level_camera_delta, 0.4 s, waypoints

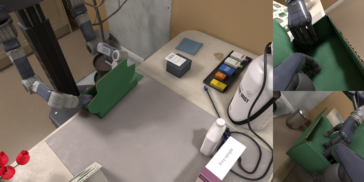R -306 940 667, 24 96 -11, 61 -7 79, 12, tips 15 36 123, 21 63 124, 4 63 125, -12 62 121, -27 60 109. L -199 951 784, 0 100 0, 47 0 88, 48, tips 15 -15 124, 21 -80 125, 4 -78 125, -12 -79 122, -28 -80 109. Base. Camera 1719, -5 76 64, 100 6 0

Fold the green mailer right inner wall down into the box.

R495508499501501502488t507528487i500481493m500490497r500495499l500497500 L501508502502500499484t500499501i500506500m499500500r500500500l500500500 B500500500
